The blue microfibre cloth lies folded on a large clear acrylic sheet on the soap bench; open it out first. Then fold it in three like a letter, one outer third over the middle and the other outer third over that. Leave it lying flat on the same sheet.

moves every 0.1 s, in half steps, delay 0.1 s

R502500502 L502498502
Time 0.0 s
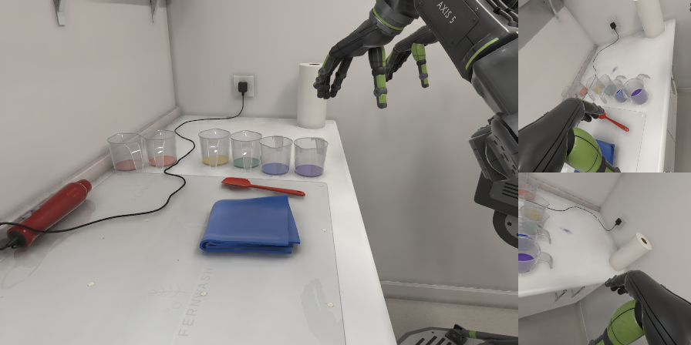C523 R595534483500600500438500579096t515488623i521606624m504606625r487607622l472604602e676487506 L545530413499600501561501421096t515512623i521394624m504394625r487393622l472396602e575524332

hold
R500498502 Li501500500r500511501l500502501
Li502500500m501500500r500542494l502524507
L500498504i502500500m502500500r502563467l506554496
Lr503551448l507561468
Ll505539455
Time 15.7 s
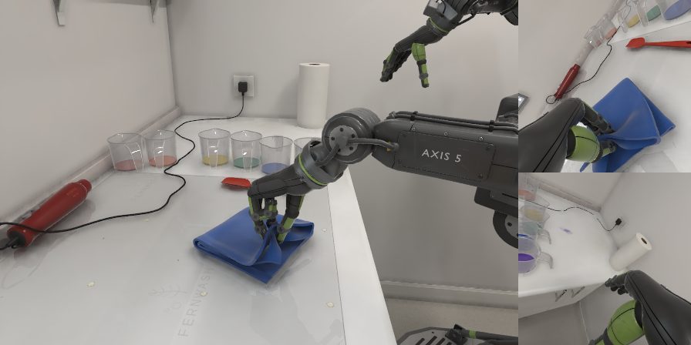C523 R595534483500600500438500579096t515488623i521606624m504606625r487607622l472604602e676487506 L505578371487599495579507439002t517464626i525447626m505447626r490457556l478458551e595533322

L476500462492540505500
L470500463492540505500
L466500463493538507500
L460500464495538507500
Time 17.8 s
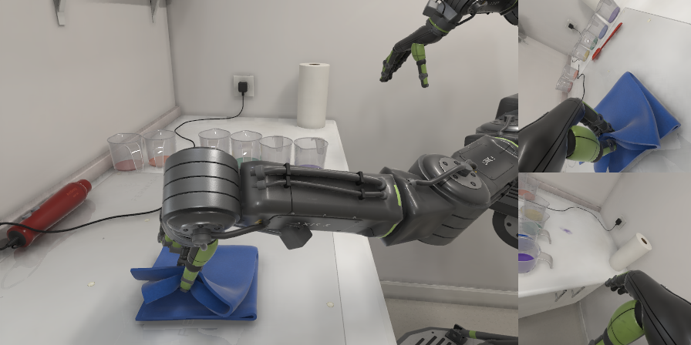C523 R595534483500600500438500579096t515488623i521606624m504606625r487607622l472604602e676487506 L474574345466594505500505400002t518464626i525447627m505448626r490457556l478458551e554547343

L504426542498500500500
L505430556
L505440568498498498500
L506452580496498496500
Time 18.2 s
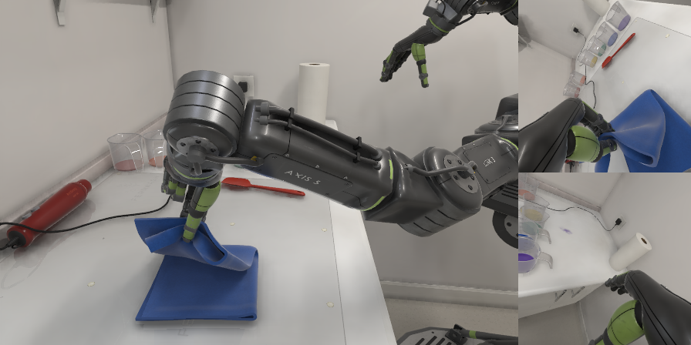C523 R595534483500600500438500579096t515488623i521606624m504606625r487607622l472604602e676487506 L475560356467594503501504400002t518464626i525447627m505448626r490457556l478458551e552546345

L505466588496498496500
L505480590495498494500
L507490592495500494500
L507504590495500494500
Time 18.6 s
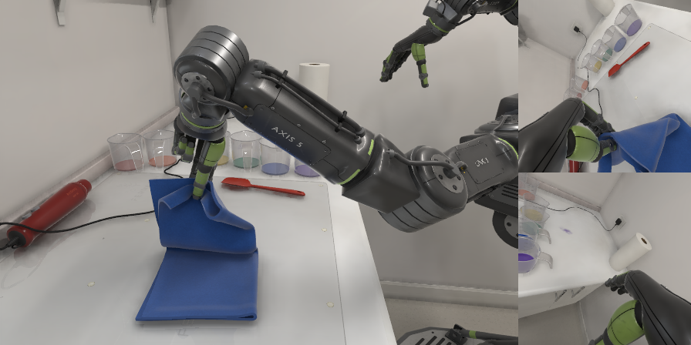C523 R595534483500600500438500579096t515488623i521606624m504606625r487607622l472604602e676487506 L476555375471596499502500400002t518464626i525447627m505448626r490457556l478458551e549547348

L505518590497498494500
L504530584497498494500
L506538580497500492500
L505546576497500492500
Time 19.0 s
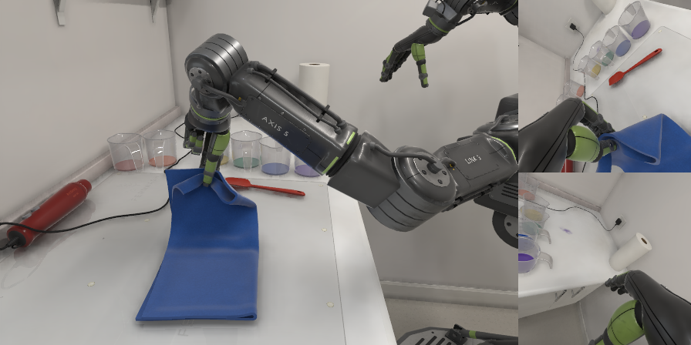C523 R595534483500600500438500579096t515488623i521606624m504606625r487607622l472604602e676487506 L477560391475597496503497400002t518464626i525447627m505448626r490457556l478458551e548547350

L505554572499500494500
L506562562500500496500
L505566554502500496500
L504556542502500496500
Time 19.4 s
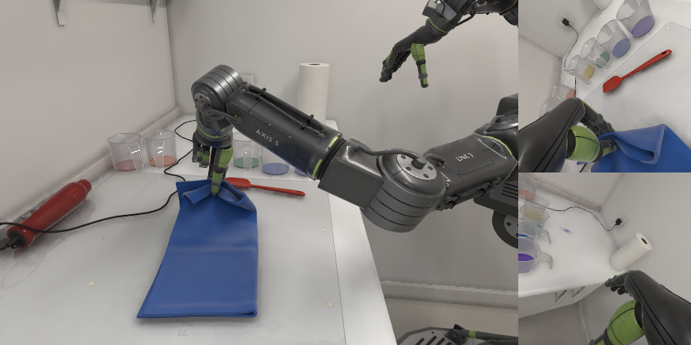C523 R595534483500600500438501579096t515488623i521606624m504606625r487607622l472604602e676487506 L478575407480598495503496400002t518464626i525447627m505448626r490457556l478458551e547549352

L503542532500500496500
L504530524
L504522516502500498500
L503510508
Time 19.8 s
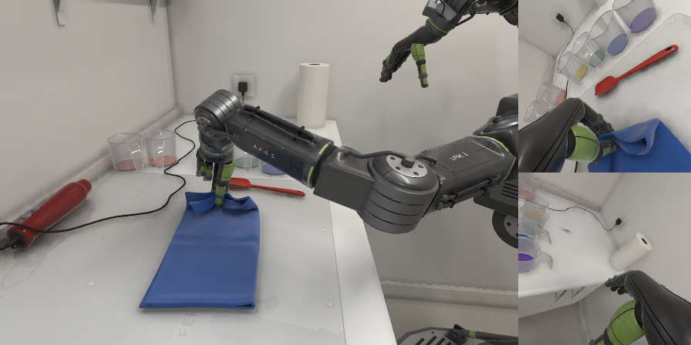C523 R595534483500600500438501579096t515488623i521606624m504606625r487607622l472604602e676487506 L478583412483598496503496400002t518464626i525447627m505448626r490457556l478458551e546550353

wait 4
L502498500
hold
hold
L502498502t499479492i497509496m500506496r500500501l500500501
L502496504t498493496i499494500m501495498r500502503l500500503
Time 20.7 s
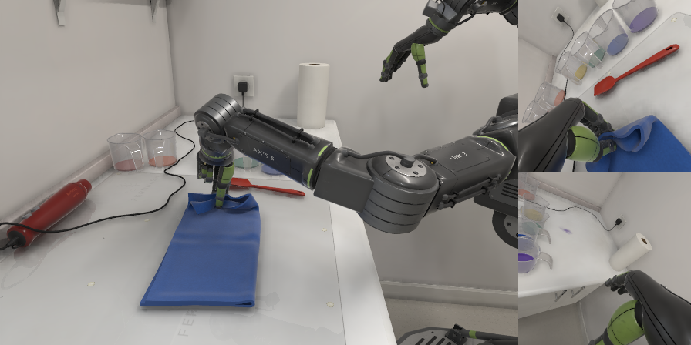C523 R595534483500600500438501579096t515488623i521606624m504606625r487607622l472604602e676487506 L478583413483598496503497400002t518464626i525447627m505448626r490457556l478458551e546550353

L503496508t497510499i499484500m501485500r500502506l501502507
L503496508t497517499i499484500m501484500r500502508l501502504
L503496508t498519499i498485498m500482500l500501503
L501496508t499510500i499492499m500490500r500500504l500500502
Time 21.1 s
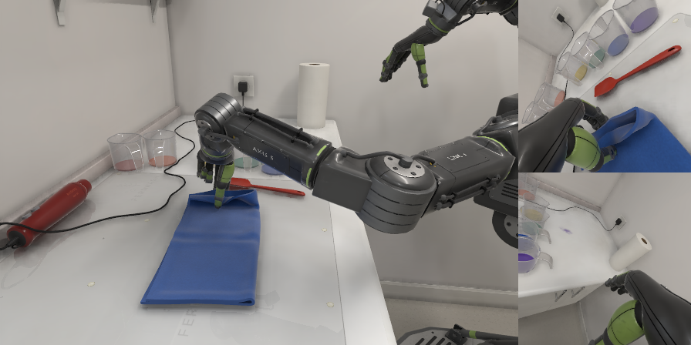C523 R595534483500600500438501579096t515488623i521606624m504606625r487607622l472604602e676487506 L478583414483598496503497400028t515475625i524431627m506433625r490460563l479460556e545551354

L501496508t500503500i500497499m500496500r500500502
L503496506t500499500
L503496506l500500501
L503494508
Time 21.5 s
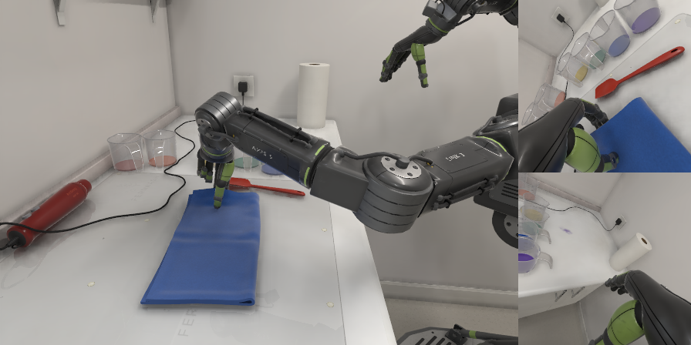C523 R595534483500600500438501579096t515488623i521606624m504606625r487607622l472604602e676487506 L478583415483598496503497400039t515480624i524427625m506426625r490460566l478460558e545551355

L503496508
L503492508
L501476512
L499458512498496500500l501501501
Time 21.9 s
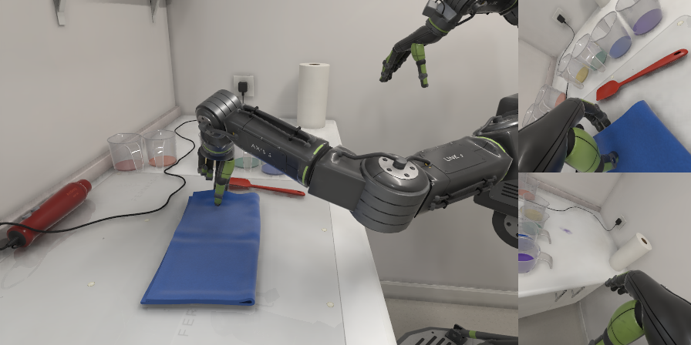C523 R595534483500600500438501579096t515488623i521606624m504606625r487607622l472604602e676487506 L478581417483598496503497400039t515480624i524427625m506426625r490460566l478460559e544552357

L496448498500484500500
L492446479500472498500
L491456467502466496500
L489468467502464496500
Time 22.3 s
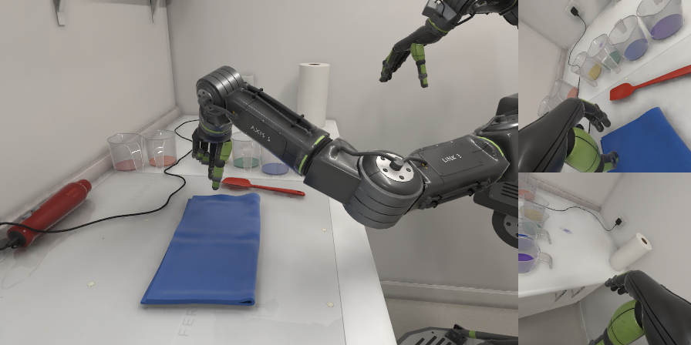C523 R595534483500600500438501579096t515488623i521606624m504606625r487607622l472604602e676487506 L476571414486599494521497402039t515480624i524427625m506426625r490460566l479461560e543551358

L489478467502464498500
L489486469502464498500
L489492469502464498500
L489494471502464498500
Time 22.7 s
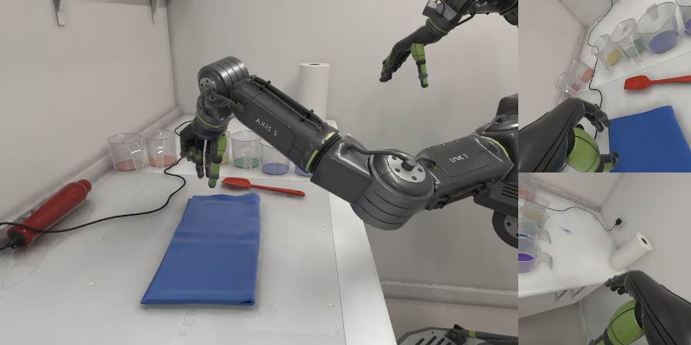C523 R595534483500600500438501579096t515488623i521606624m504606625r487607622l472604602e676487506 L473568407491599492546498411039t515480624i524427625m506426625r490460566l479461560e545550354

L489498471502464498500
L489500473502464498500
L489500473502464498500
L489500473502464500500
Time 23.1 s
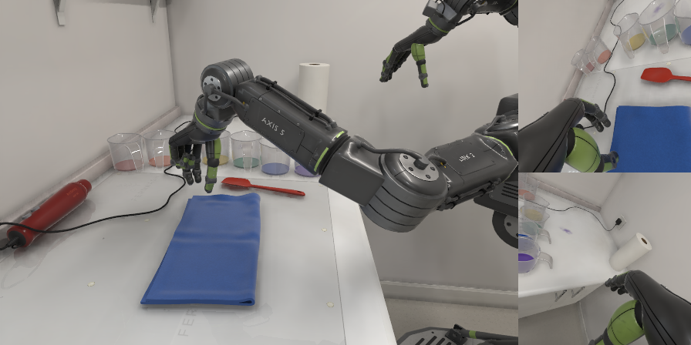C523 R595534483500600500438501579096t515488623i521606624m504606625r487607622l472604602e676487506 L471568401495600492568498427039t515480624i524427625m506426625r490460566l479461560e547548351

L489500473504464500500
L489502473504466500500
L489504473504466500500
L489506473502464498500
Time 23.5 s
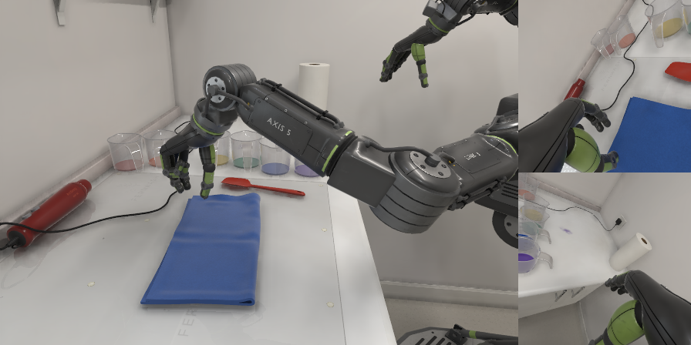C523 R595534483500600500438501579096t515488623i521606624m504606625r487607622l472604602e676487506 L468569395497600494583499445039t515480624i524427625m506426625r490460566l479461560e549547349

L489506473502464500500
L489510473504464500500
L489516471504464500500
L491524473504464500500
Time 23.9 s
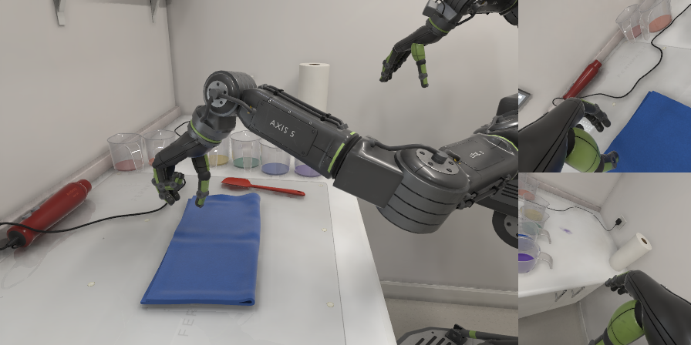C523 R595534483500600500438501579096t515488623i521606624m504606625r487607622l472604602e676487506 L465572388500600497596499472039t515480624i524427625m506426625r490460566l479461560e551546347

L491532475502468502500
L494538478502474502500
L495532486502480502500
L497520490502486500500
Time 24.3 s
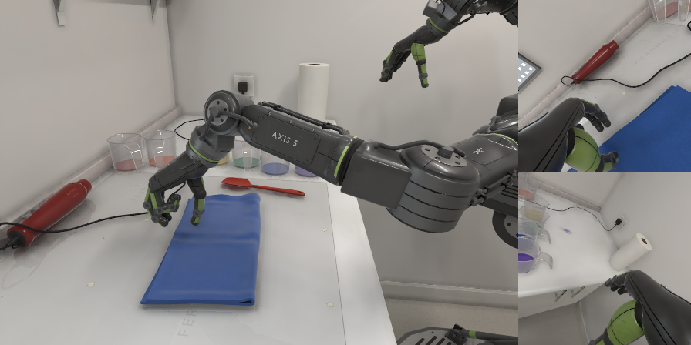C523 R595534483500600500438501579096t515488623i521606624m504606625r487607622l472604602e676487506 L464579384500600499600500491039t515480624i524427625m506426625r490460566l479461560e552545345

L500508496500494500500
hold
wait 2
L502500500
L498504500
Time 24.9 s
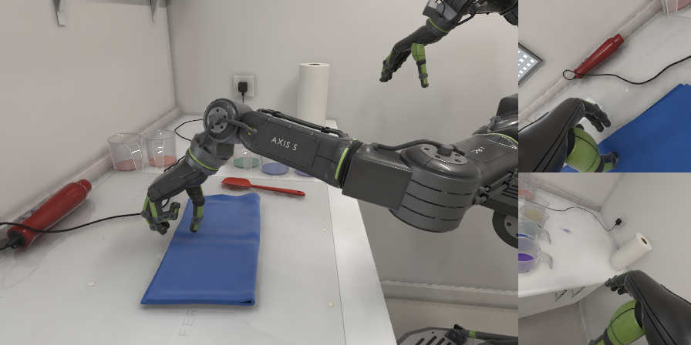C523 R595534483500600500438500579096t515488623i521606624m504606625r487607622l472604602e676487506 L463581383500600500600500495039t515480624i524427625m506426625r490460566l479461560e553544345

L496506500
L496508500
L496506498
L496506498
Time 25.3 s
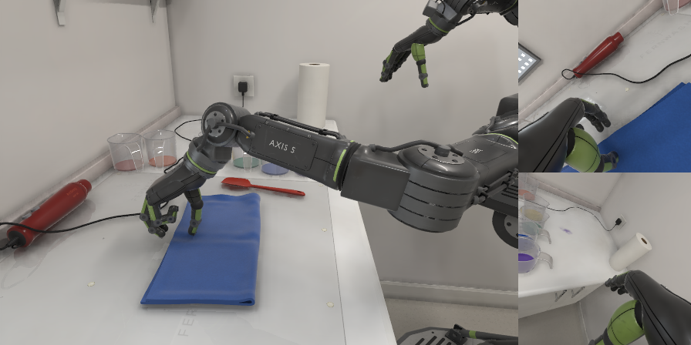C523 R595534483500600500438500579096t515488623i521606624m504606625r487607622l472604602e676487506 L462583383500600500600499495039t515480624i524427625m506426625r490460566l479461560e552545345

L498506500
L500506500
L502506500
L502508500
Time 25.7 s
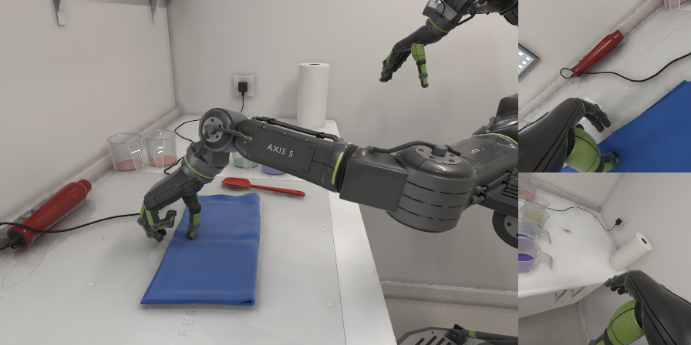C523 R595534483500600500438500579096t515488623i521606624m504606625r487607622l472604602e676487506 L461585383500600500600500495039t515480624i524427625m506426625r490460566l479461560e552545345

L502496502
hold
L500498500500500500500
hold
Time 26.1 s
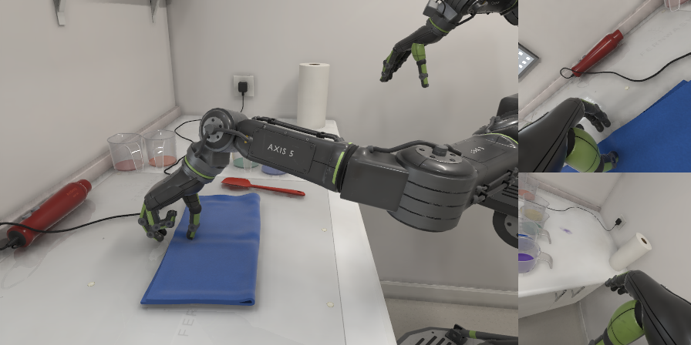C523 R595534483500600500438500579096t515488623i521606624m504606625r487607622l472604602e676487506 L461585383501600500600499495038t515480624i524427625m506426625r490460566l479461560e552545345

hold
hold
L504498502t500496500i500504500m500505500
L506500501
L508500501t500496500i500504500m500505500
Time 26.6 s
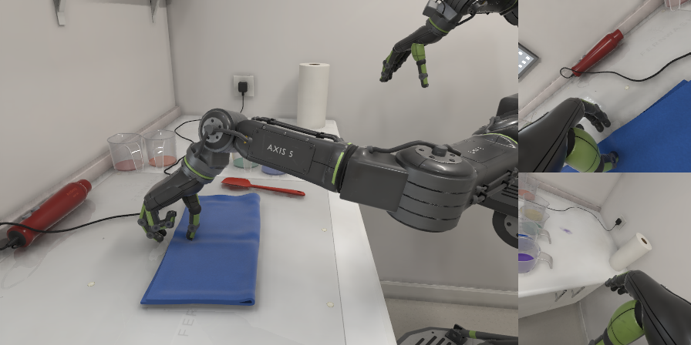C523 R595534483500600500438500579096t515488623i521606624m504606625r487607622l472604602e676487506 L461585382501600500600499495037t515479624i524427625m506427625r490460566l479461560e552545345

L508498501t500496500i500504500m500505500
L508498501t500496500i500504500m500505500
L508500501t500497500i500504500m500505500
L508500501t500497500i500504500m500505500
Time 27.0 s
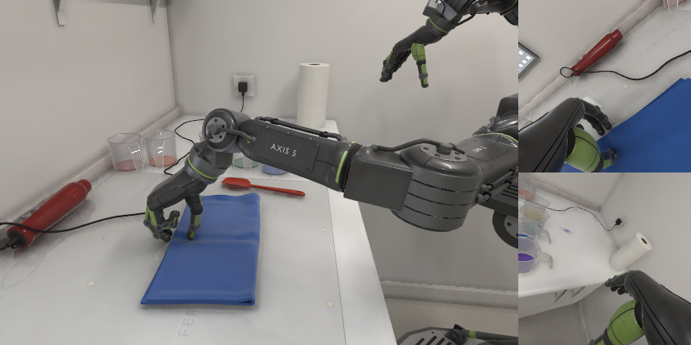C523 R595534483500600500438500579096t515488623i521606624m504606625r487607622l472604602e676487506 L463585382501600500600499495025t515474624i524433625m506434625r490460566l479461560e553544344

L508498499t500497500i500504500m500505500
L508498499t500497500i500504500m500505500
L508498501t500497500i500505500m500505500
L508498501t500497500i500505500m500505500
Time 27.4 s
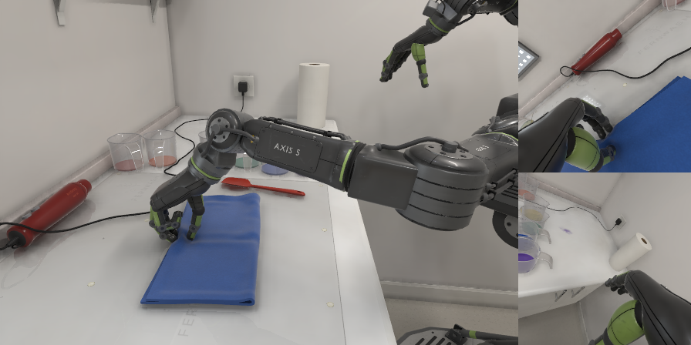C523 R595534483500600500438500579096t515488623i521606624m504606625r487607622l472604602e676487506 L464585382501600500600499495015t515469624i524438625m506441625r490460566l479461560e554543343

L508498501t500497501i500505500m500505500
L508496501t500497501i500505500m500506500
L508496501t500496500i500505500m500506499
L506498499t500494500i500506500m500506499
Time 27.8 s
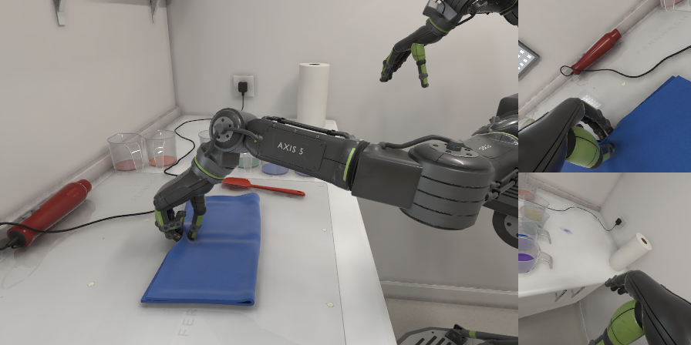C523 R595534483500600500438500579096t515488623i521606624m504606625r487607622l472604602e676487506 L465585382501600500600499495007t515466625i524443626m506445626r490460566l479461560e555542342

L504498500t500493499i500506499m500507499
Li499507499
L502498502i499503499m499504498
L502492502t501486496i498506498m499507496r500500498l500500499
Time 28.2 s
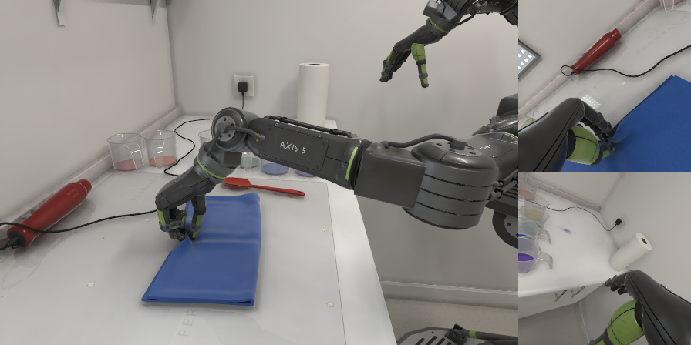C523 R595534483500600500438500579096t515488623i521606624m504606625r487607622l472604602e676487506 L466585382501600500600499495002t515465626i525448626m507448627r490460566l479461560e556542342

L504484502t502479493i497509496m498510494r500500497l501500497
L506480501t502477492i497510496m498512494
L508476501r500500497l501499497
L508480499r500500497l501500497
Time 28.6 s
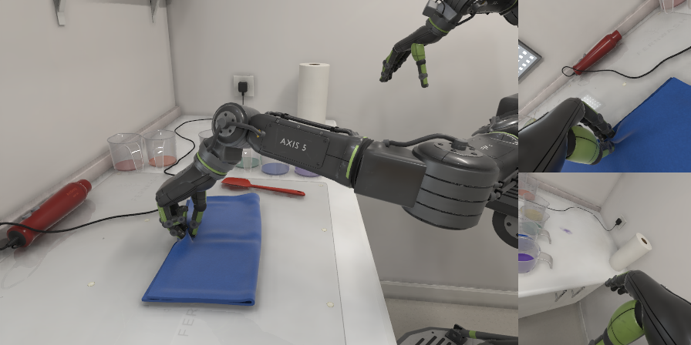C523 R595534483500600500438501579096t515488623i521606624m504606625r487607622l472604602e676487506 L467582382501600500600499495000t514464625i524450625m505449627r490460563l479461557e556542342

L506484499
Lr500500497l500500498
Ll500500498
Lr500499497
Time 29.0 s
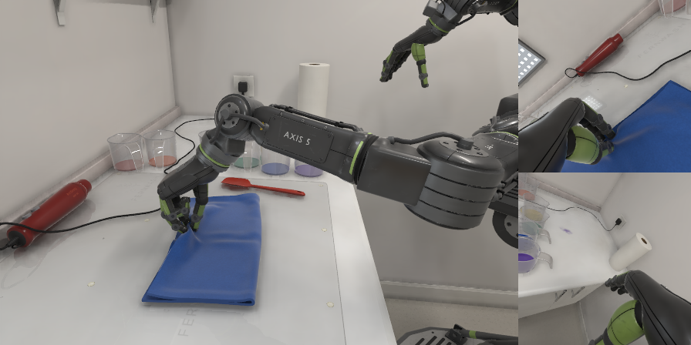C523 R595534483500600500438500579096t515488623i521606624m504606625r487607622l472604602e676487506 L468580382501600500600499495000t513464625i524450625m504449627r490460560l479461554e556541341

Ll500499498
L506496501
L522494500500498500500r499499499
L540492498l500499499
L558490498r500499499
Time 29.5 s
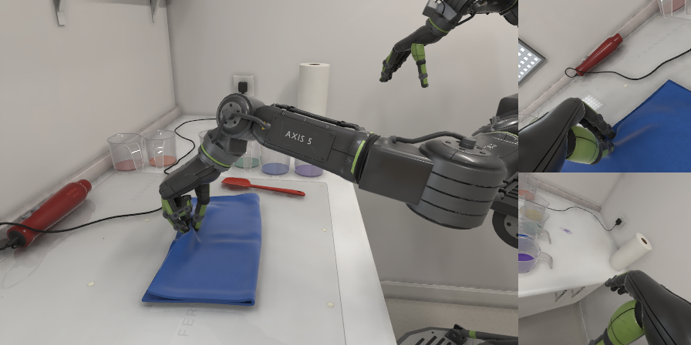C523 R595534483500600500438501579096t515488623i521606624m504606625r487607622l472604602e676487506 L470579382501600500600499496000t513464625i524450625m504449627r490459557l479460552e559539339

L572490497502500500500r500498499l500499499
L576492497
L576494497
L574496499
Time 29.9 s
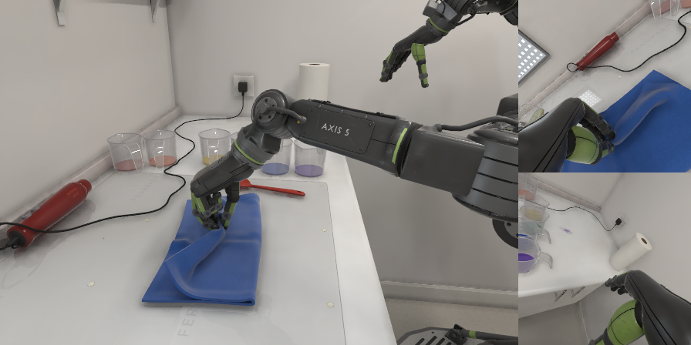C523 R595534483500600500438501579096t515488623i521606624m504606625r487607622l472604602e676487506 L483578381500600500600500496000t513464625i524450625m504449627r490458556l478458551e568534333

L572496499
L562498500e542494480
L546498500
L524498500
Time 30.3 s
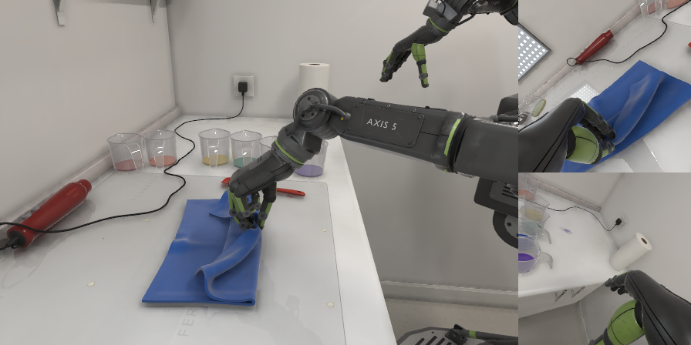C523 R595534483500600500438500579096t515488623i521606624m504606625r487607622l472604602e676487506 L498578381500600500600500496000t513464625i524450625m504449627r490457556l478458551e579531328

L508498501
hold
hold
hold
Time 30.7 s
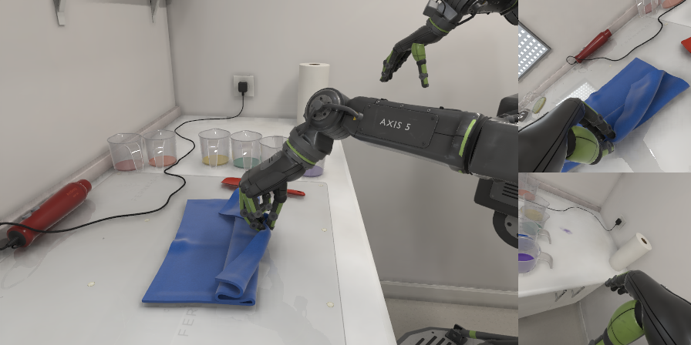C523 R595534483500600500438500579096t515488623i521606624m504606625r487607622l472604602e676487506 L502578381501600500600499496000t513464625i524450625m504449627r490457556l478458551e581531327

hold
L500498504
hold
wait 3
L520492502500504504500
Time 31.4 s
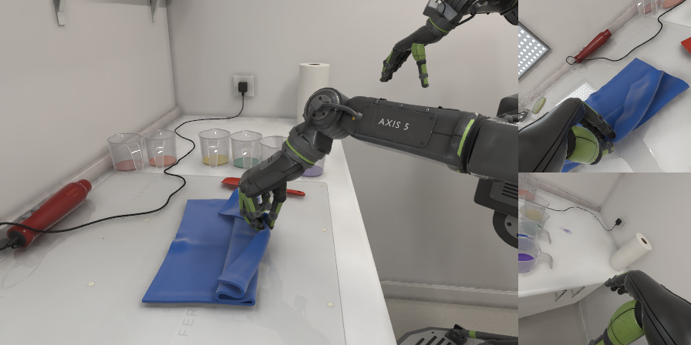C523 R595534483500600500438500579096t515488623i521606624m504606625r487607622l472604602e676487506 L501578381501600500600499496000t513464625i524450625m504449627r490457556l478458551e581531327

L542488500501508508500
L564486496501510512500
L578490494501514512500
L584502496501516512500
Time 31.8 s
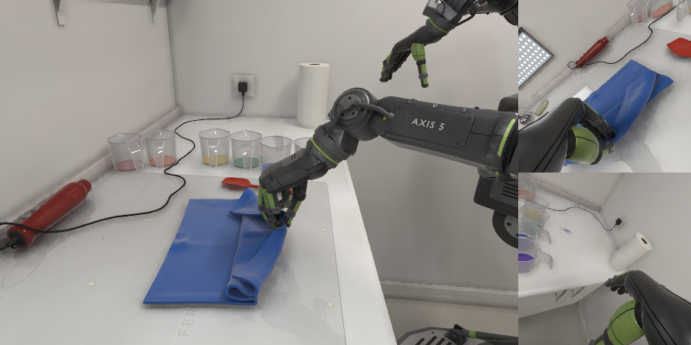C523 R595534483500600500438501579096t515488623i521606624m504606625r487607622l472604602e676487506 L511576380494600501599506490000t513463625i524450625m504449627r490457556l478458551e590530324

L580516498501514510500e586540478
L568526501500510504500e564570478
L552530501500508502500e545580486
L536528500e529564493
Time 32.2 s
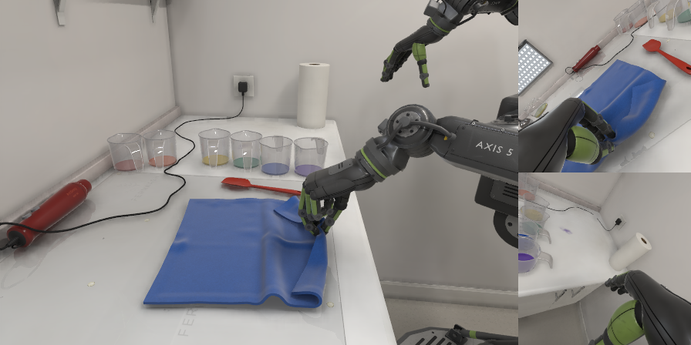C523 R595534483500600500438500579096t515488623i521606624m504606625r487607622l472604602e676487506 L527580379488599502597512481000t513463625i524450625m504449627r490457556l478458551e608538319

L522520502e516546496
L510508503e506528497
hold
hold
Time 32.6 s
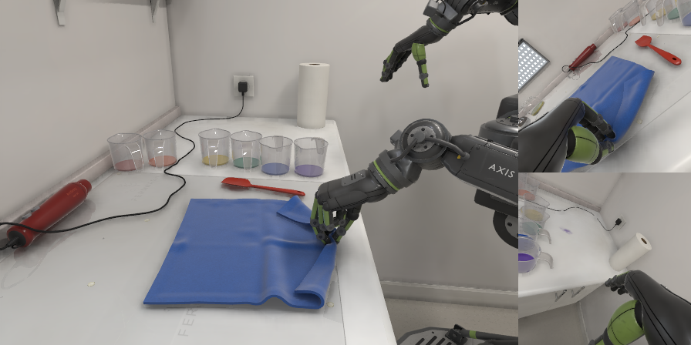C523 R595534483500600500438500579096t515488623i521606624m504606625r487607622l472604602e676487506 L531584379487599502597513480000t513463625i524450625m504449627r490457556l478458551e613550318

L500498504
hold
Lt504479492m501511494
L502496502500500498500t503488495i499501499m502503496r500501502l500501501
L504496502500500496500t502504499i501484502m502489499r500501504l501501503
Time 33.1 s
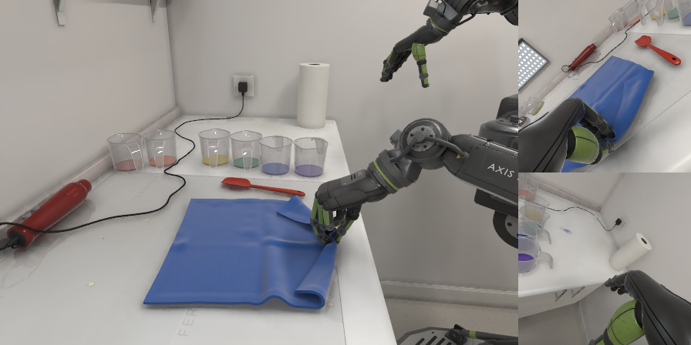C523 R595534483500600500438500579096t515488623i521606624m504606625r487607622l472604602e676487506 L531584379488599502597512480000t513463625i524450625m503449627r490457556l478458551e612549318

L506496501499500494500t502515499i501480500m502479499r500501506l501502507
L506496501t501519500i500480499m501480499r500501505l500501505
L506496501500500496500r500500502l500501503e496500502
L506496501497500494500t500506500r500500502l500500502e492510499
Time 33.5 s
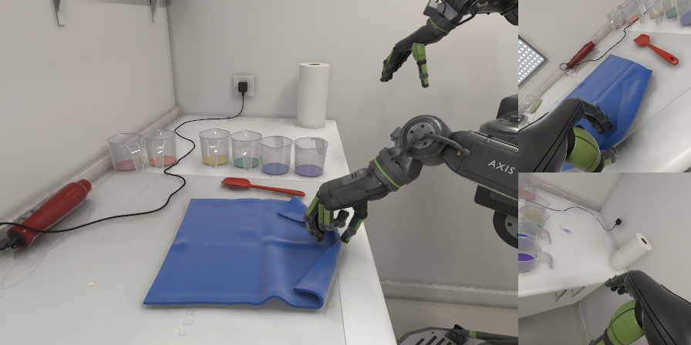C523 R595534483500600500438500579096t515488623i521606624m504606625r487607622l472604602e676487506 L533584379491600502598509480033t515477624i524429625m506429625r490459562l478460557e612548318

L506494501497500494500m500499500r500500502e490516499
L504494502500500496500e492516501
L504496502500500496500r500500502l500500501e496508498
L506492501499500494500e494502499
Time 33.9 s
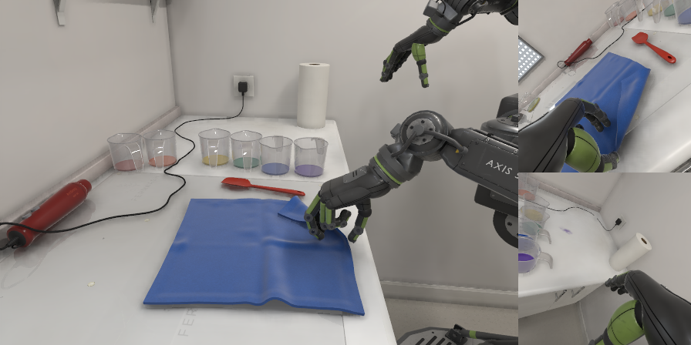C523 R595534483500600500438500579096t515488623i521606624m504606625r487607622l472604602e676487506 L534583379495600501598505480040t515481624i524426625m506426625r490459565l478461558e611551318

L504476504499498494500r500501501l501500501e482504500
L498458502498494496500r500501501e470508499
L488444503498492496500e452492503
L474436505500488496500
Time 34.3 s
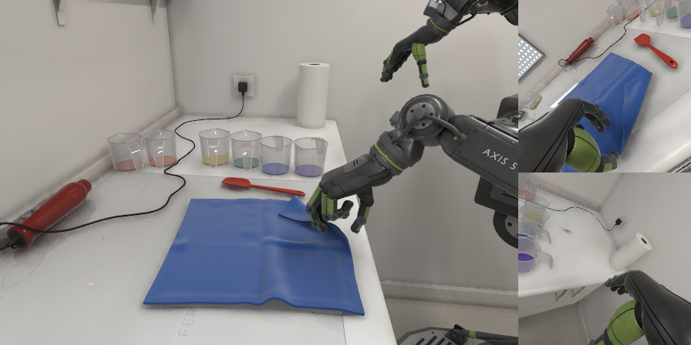C523 R595534483500600500438500579096t515488623i521606624m504606625r487607622l472604602e676487506 L534575378498600500599502483040t515481624i524426625m506426625r490460566l479461559e604551318

L457446508500486496500
L444460507498486498500
L446472507498488500500
L456480506500490500500
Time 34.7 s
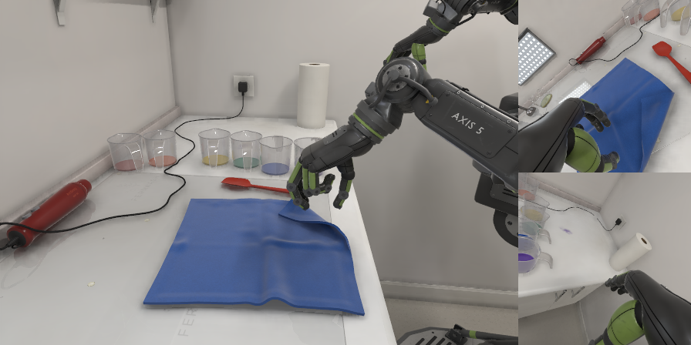C523 R595534483500600500438500579096t515488623i521606624m504606625r487607622l472604602e676487506 L525566379500600500600500492040t515481624i524426625m506426625r490460566l479461559e594545320

L476488504
hold
hold
hold
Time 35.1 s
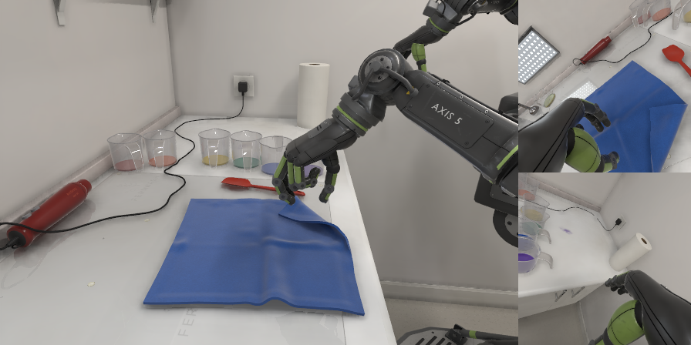C523 R595534483500600500438500579096t515488623i521606624m504606625r487607622l472604602e676487506 L520565380501600501600499495040t515481624i524426625m506426625r490460566l479461559e588543322

L499502512498488502500
L494506521498476502500
L493510529500470500500
L493512533500464500500
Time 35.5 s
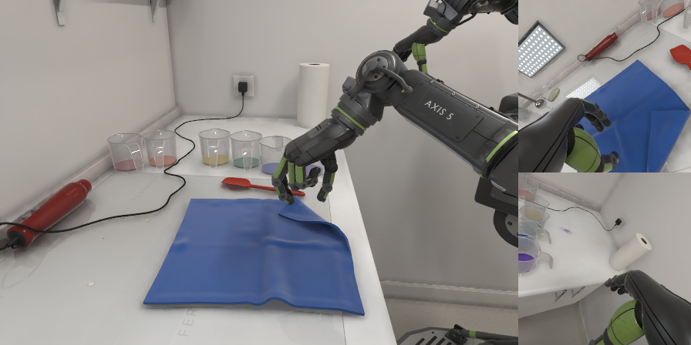C523 R595534483500600500438500579096t515488623i521606624m504606625r487607622l472604602e676487506 L519566382500600500600500507040t515481624i524426625m506426625r490460566l479461559e586541323

L493512533498462500500
L491512533498462500500
L491514533500462500500e441490536
L493514531500462500500e448480539
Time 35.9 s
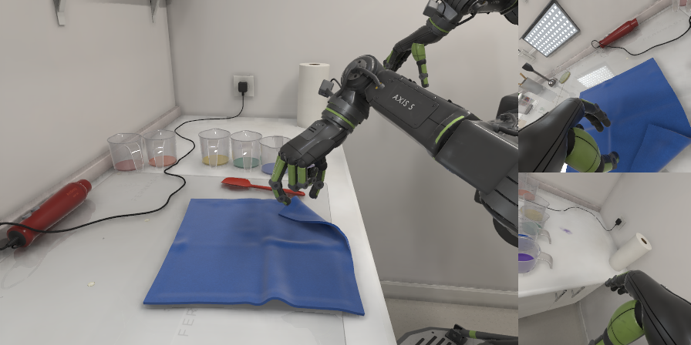C523 R595534483500600500438500579096t515488623i521606624m504606625r487607622l472604602e676487506 L517569389500600500594500534040t515481624i524426625m506426625r490460566l479461559e574538329

L493516531500462500500e450478541
L493518531500462500500e450482543
L493524529498464500500e448498545
L495530527498466500500e452512541
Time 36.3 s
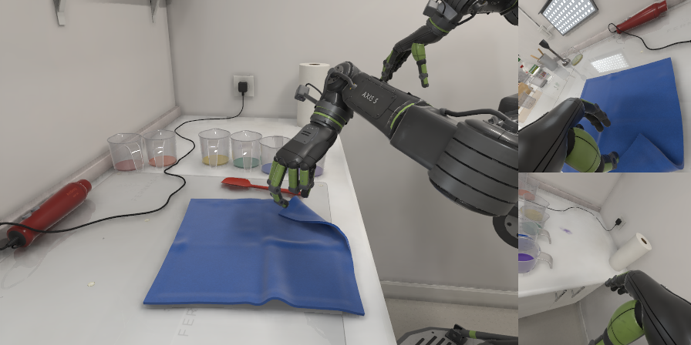C523 R595534483500600500438500579096t515488623i521606624m504606625r487607622l472604602e676487506 L516573395500600500581499559040t515481624i524426625m506426625r490460566l479461559e562535337

L496530520500472502500e465512532
L499526512500480502500e480504520
L501514506500490500500e491502509
Le498500502
